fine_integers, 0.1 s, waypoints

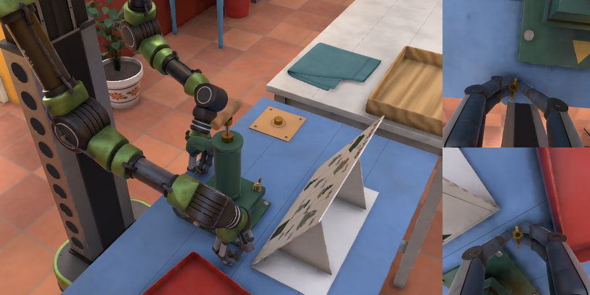R 576 -128 778, 0 0 -100, -42 -91 0, 8, tips 0 -13 145, 12 11 146, -12 12 146. L 323 86 777, 0 0 -100, 0 -100 0, 7, tips 0 11 145, 12 -12 146, -12 -14 147. Base. Camera 953 -737 1737, -43 64 -64, 84 55 -1
57584,-12796,77803,30642,-6825,-1,791,0,-1344,14481,1151,1078,14602,-1152,1236,14622,32270,8642,77711,-31383,-43,28,686,0,1101,14504,1152,-1156,14593,-1151,-1433,14685,0,0,0

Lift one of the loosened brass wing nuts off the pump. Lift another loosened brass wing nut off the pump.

57592,-12858,77774,30641,-6824,-4,0,0,-1293,14430,1151,1081,14555,-1152,1193,14578,32318,8586,77782,-31444,-42,-51,0,0,1053,14457,1152,-1159,14546,-1152,-1335,14635,-41,-3,0
